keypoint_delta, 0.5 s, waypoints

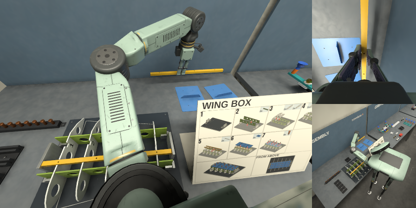R 138 371 576, -1 99 13, -10 -13 99, 14. Base. Head -17 49. Camera 481, 0 75 66, 100 0 0

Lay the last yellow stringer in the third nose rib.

R371500359501498499504504473 B500500500
